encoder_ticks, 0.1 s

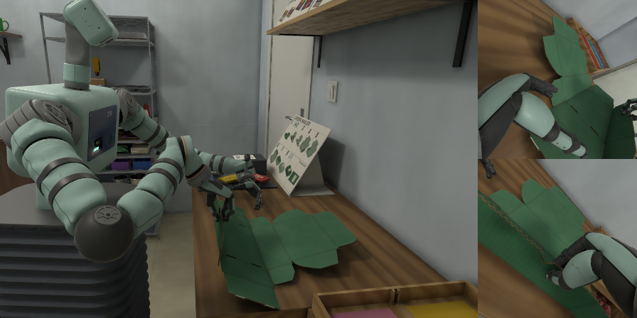R joints 51 49 -47 130 73 -116 107, 443 -130 906, -2 0 -100, 100 8 -2, 0, tips 12 34 103, 16 42 105, 4 44 105. L joints 37 38 -28 70 142 -76 46, 514 127 863, -45 -89 0, -79 40 47, 81, tips 13 11 103, 18 -88 105, 3 -89 105. Torso joints 230. Camera 490 -896 1276, 0 96 -27, 100 1 2
2629,2611,1516,3532,2877,733,3265,0,12,34,103,16,42,105,4,44,105,2474,2483,1732,2845,3669,1188,2568,81,13,11,103,18,-88,105,3,-89,105,230

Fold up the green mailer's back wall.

2569,2614,1492,3581,2746,758,3268,0,16,52,95,16,29,99,4,38,102,2474,2483,1732,2845,3669,1188,2568,81,13,10,103,18,-90,104,3,-89,105,230
